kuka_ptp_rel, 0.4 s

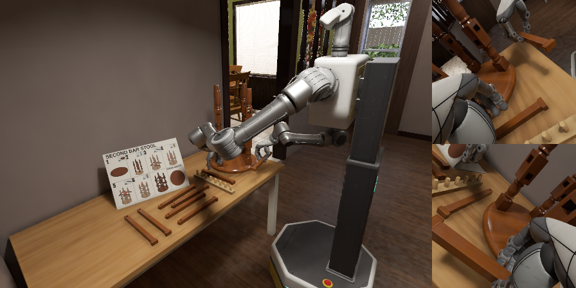R joints -2 13 -52 114 -22 -77 49, 423 -52 713, 1 0 -100, 100 8 0, 14, tips 16 33 134, 25 64 135, 6 64 135, -12 63 131. L joints 38 44 -49 88 90 -65 -61, 594 204 743, 0 0 -100, 7 100 0, 70, tips 12 -8 134, 25 -94 135, 6 -94 135, -11 -94 131. Torso joints 741. Base. Camera -198 1210 1411, 56 -73 -39, -80 -60 -4

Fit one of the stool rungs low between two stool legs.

R: PTP_REL {A1 5.10, A2 -0.34, A3 -3.92, A4 5.47, A5 6.34, A6 -5.08, A7 -7.79}
R: GRIP(0.0)
R: SET_thumb({thumb_x -0.5, thumb_y 0.0, thumb_z 0.0})
L: PTP_REL {A1 -0.04, A2 -0.10, A3 -0.04, A4 -0.17, A5 -0.03, A6 0.06, A7 -0.12}
L: GRIP(70.1)
SET_torso({t1 1.3})
